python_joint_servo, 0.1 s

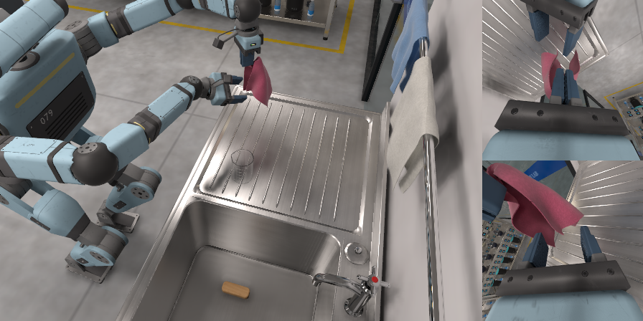R joints 99 -1 -99 83 -150 42 109, 667 233 1086, 72 61 -33, 45 -77 -45, 57. L joints 108 36 -89 77 102 -105 81, 680 270 1178, 0 0 -100, -61 79 0, 2. Torso joints 217. Camera 944 -663 1831, -19 62 -76, 96 29 0
right.servo_j([1.728, -0.010, -1.734, 1.442, -2.622, 0.730, 1.899])
right.gripper.move(0.057)
left.servo_j([1.888, 0.631, -1.545, 1.346, 1.774, -1.833, 1.405])
left.gripper.move(0.002)
torso.move(0.217)

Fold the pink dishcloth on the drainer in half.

right.servo_j([1.709, -0.063, -1.736, 1.337, -2.607, 0.684, 1.865])
left.servo_j([1.888, 0.631, -1.545, 1.347, 1.774, -1.833, 1.408])
left.gripper.move(0.000)
